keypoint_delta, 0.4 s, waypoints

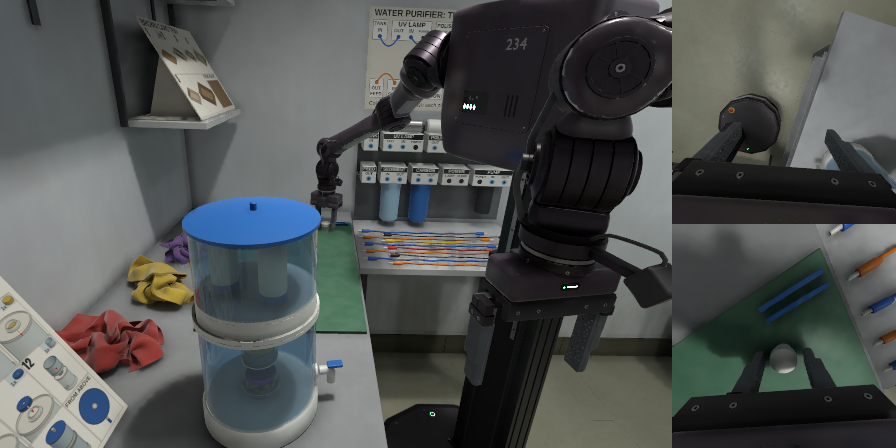R -20 528 1347, 0 100 -1, 91 0 -42, 50. L 210 275 321, 0 100 0, -98 0 -19, 110. Base. Camera 1322, 1 36 93, 100 -3 0

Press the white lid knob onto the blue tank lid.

R500500499543501482455501523 L500500500499500500499500500 B500500500
